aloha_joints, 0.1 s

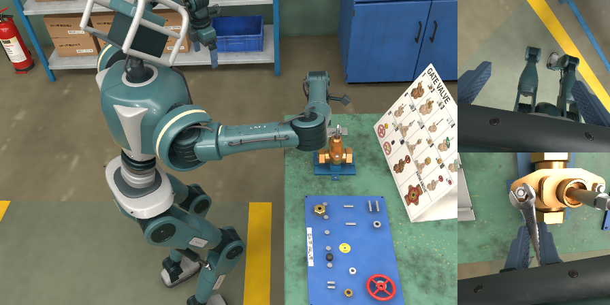R joints 100 39 -110 91 -87 83 75, 500 -231 100, -1 -14 -99, -42 -90 13, 14. L joints 111 48 -79 126 -63 102 -98, 314 161 287, 0 0 -100, 0 -100 0, 110. Torso joints 372. Base. Camera -250 -1054 1196, 31 62 -72, 84 -53 -9
[1.931, 0.839, -1.378, 2.196, -1.097, 1.789, -1.706, 1.00, 1.738, 0.689, -1.915, 1.594, -1.526, 1.449, 1.312, 0.12, 0.372, 0.000, 0.000, 0.000]

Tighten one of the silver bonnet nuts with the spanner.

[1.931, 0.837, -1.379, 2.196, -1.097, 1.789, -1.705, 1.00, 1.716, 0.766, -1.875, 1.612, -1.492, 1.381, 1.263, 0.00, 0.372, 0.000, 0.000, 0.000]
